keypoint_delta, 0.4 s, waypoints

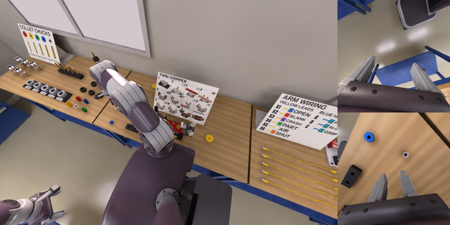R -371 764 493, 2 100 -1, -47 1 88, 34. L -495 686 -88, 0 100 0, 60 0 -80, 89. Base. Head -69 61. Camera 868, 0 87 49, 100 0 0

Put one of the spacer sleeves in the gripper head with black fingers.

R450549521506500509488499497 L501500500 B500500500
